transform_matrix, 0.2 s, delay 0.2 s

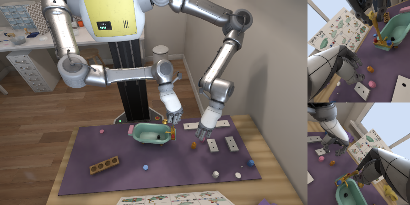R 515 247 204, 7 -7 -99, 94 33 4, 4, tips 16 34 135, 17 61 136, 7 47 73, -11 45 64. L 538 385 121, 0 0 -100, -82 58 0, 27, tips 15 -29 134, 26 -72 135, 7 -73 135, -11 -43 71. Base. Camera 947 163 780, -69 1 -72, 6 100 -5
right matrix: -0.325 0.943 0.071 0.515 0.941 0.330 -0.073 0.247 -0.092 0.043 -0.995 0.204; gripper: 0.004; thumb: 0.016 0.034 0.135; index: 0.017 0.061 0.136; middle: 0.007 0.047 0.073; ring: -0.011 0.045 0.064
left matrix: -0.577 -0.816 -0.001 0.538 -0.816 0.577 -0.002 0.385 0.003 0.000 -1.000 0.121; gripper: 0.027; thumb: 0.015 -0.029 0.134; index: 0.026 -0.072 0.135; middle: 0.007 -0.073 0.135; ring: -0.011 -0.043 0.071
base: 0.000 0.000 0.000

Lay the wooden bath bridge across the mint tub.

right matrix: -0.325 0.943 0.071 0.515 0.941 0.330 -0.073 0.247 -0.092 0.043 -0.995 0.218; gripper: 0.016; thumb: 0.014 0.027 0.134; index: 0.016 0.073 0.136; middle: 0.007 0.045 0.077; ring: -0.011 0.043 0.070
left matrix: -0.577 -0.816 -0.001 0.538 -0.816 0.577 -0.002 0.386 0.002 0.000 -1.000 0.121; gripper: 0.028; thumb: 0.015 -0.029 0.135; ring: -0.011 -0.043 0.072
